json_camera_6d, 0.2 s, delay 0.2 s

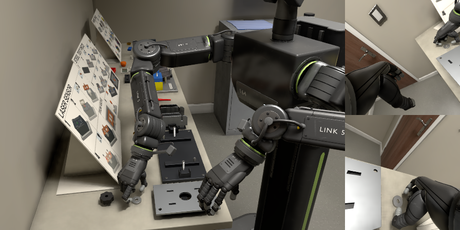R -105 233 911, 0 89 46, -54 39 -75, 23, tips 14 15 90, 13 64 91, 5 36 62, -8 34 56, -18 33 50. L 100 183 689, 0 88 47, 92 -18 34, 56, tips 13 -5 105, 17 -74 105, 3 -73 105, -10 -74 102, -23 -76 91. Base. Camera 644, 0 -88 -47
{"right": {"position": [-0.105, 0.233, 0.911], "rotation": [0.843, 0.245, -0.478, -0.537, 0.393, -0.746], "gripper": 0.023, "thumb": [0.014, 0.015, 0.090], "index": [0.013, 0.064, 0.091], "middle": [0.005, 0.036, 0.062], "ring": [-0.008, 0.034, 0.056], "little": [-0.018, 0.033, 0.050]}, "left": {"position": [0.100, 0.183, 0.689], "rotation": [-0.384, -0.434, 0.815, 0.923, -0.182, 0.338], "gripper": 0.056, "thumb": [0.013, -0.005, 0.105], "index": [0.017, -0.074, 0.105], "middle": [0.003, -0.073, 0.105], "ring": [-0.010, -0.074, 0.102], "little": [-0.023, -0.076, 0.091]}, "base": [0.000, 0.000, 0.000]}

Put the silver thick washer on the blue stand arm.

{"right": {"position": [-0.104, 0.238, 0.912], "rotation": [0.843, 0.246, -0.478, -0.537, 0.393, -0.746], "gripper": 0.023, "thumb": [0.013, 0.014, 0.091], "index": [0.013, 0.064, 0.092], "middle": [0.004, 0.036, 0.062], "ring": [-0.008, 0.034, 0.055], "little": [-0.018, 0.033, 0.051]}, "left": {"position": [0.100, 0.183, 0.688], "rotation": [-0.384, -0.433, 0.815, 0.923, -0.182, 0.338], "gripper": 0.056, "thumb": [0.013, -0.005, 0.105], "index": [0.017, -0.073, 0.105], "middle": [0.003, -0.073, 0.105], "ring": [-0.010, -0.074, 0.102], "little": [-0.023, -0.076, 0.092]}, "base": [0.000, 0.000, 0.000]}
